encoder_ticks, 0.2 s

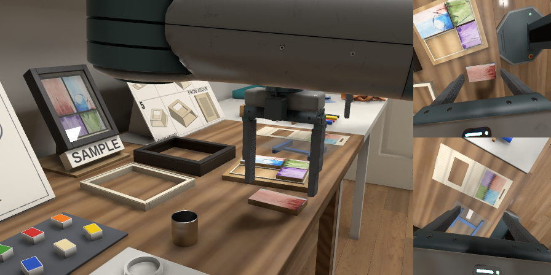R joints 126 63 -122 124 -76 83 -51, 473 -351 93, 0 0 -100, -96 -29 0, 128. L joints 96 29 -91 129 -85 88 5, 440 83 45, 0 0 -100, -100 6 0, 109. Torso joints 558. Base. Camera 243 695 297, 48 -84 -26, -87 -49 -1
3486,2769,665,3464,1181,2989,1470,128,3140,2383,1009,3510,1081,3050,2110,109,558,0,0,2048

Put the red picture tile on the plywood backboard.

3486,2769,665,3464,1181,2989,1470,128,3118,2384,994,3508,1051,3043,2113,109,558,0,0,2048
